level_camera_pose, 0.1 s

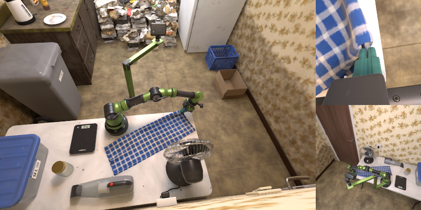R 224 1041 620, -38 92 -3, -12 -1 99, 2. Camera 1819, 2 84 55, 100 -3 0
R556760405462592497488499599002

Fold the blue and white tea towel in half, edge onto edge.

R556760405454589497493499600000
